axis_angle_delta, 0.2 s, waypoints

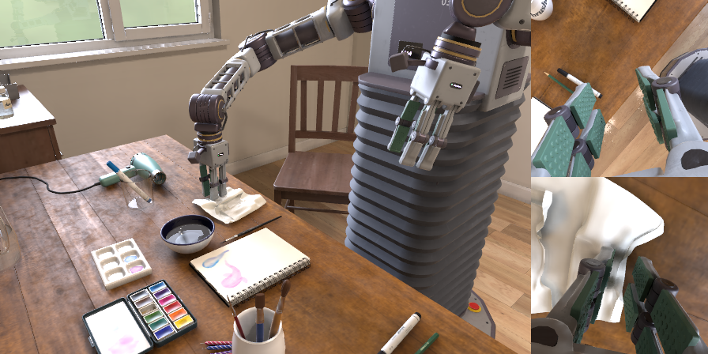R 556 -302 26, 0 0 -100, 12 -99 0, 22. L 472 222 289, 21 -15 -97, -57 -82 0, 45. Camera 1019 552 535, -54 -72 -44, -80 61 -2

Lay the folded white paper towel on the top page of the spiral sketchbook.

right position: -0.1 0.0 -0.9; rotation: 0.02 -0.95 0.30 0.1
left position: 0.0 0.0 0.0; rotation: -0.99 0.13 -0.01 0.1
